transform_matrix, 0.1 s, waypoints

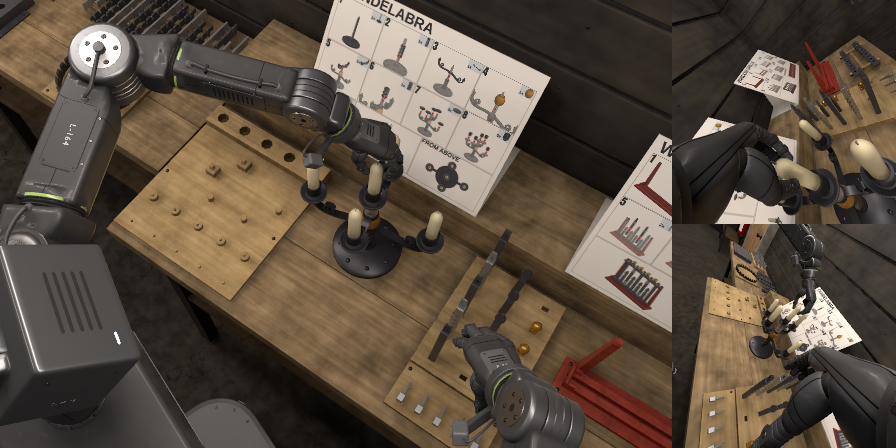R 471 -226 324, 0 0 -100, 44 90 0, 81, tips 13 -10 103, 18 89 104, 3 89 105, -11 90 102, -24 88 86. L 587 127 286, 7 0 -100, -75 66 -5, 18, tips 12 -25 104, 20 -57 105, 4 -54 104, -8 -36 47, -18 -35 43. Base. Camera 188 -290 1190, 28 37 -89, 80 -59 1
right matrix: -0.897 0.441 -0.001 0.471 0.441 0.897 0.001 -0.226 0.002 0.001 -1.000 0.324; gripper: 0.081; thumb: 0.013 -0.010 0.103; index: 0.018 0.089 0.104; middle: 0.003 0.089 0.105; ring: -0.011 0.090 0.102; little: -0.024 0.088 0.086
left matrix: -0.655 -0.752 0.069 0.587 -0.754 0.657 0.003 0.127 -0.048 -0.050 -0.998 0.286; gripper: 0.018; thumb: 0.012 -0.025 0.104; index: 0.020 -0.057 0.105; middle: 0.004 -0.054 0.104; ring: -0.008 -0.036 0.047; little: -0.018 -0.035 0.043
base: 0.000 0.000 0.000

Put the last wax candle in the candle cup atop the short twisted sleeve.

left matrix: -0.661 -0.747 0.071 0.586 -0.749 0.663 0.002 0.127 -0.048 -0.052 -0.997 0.297; gripper: 0.021; thumb: 0.012 -0.023 0.104; middle: 0.004 -0.055 0.104; ring: -0.008 -0.036 0.046
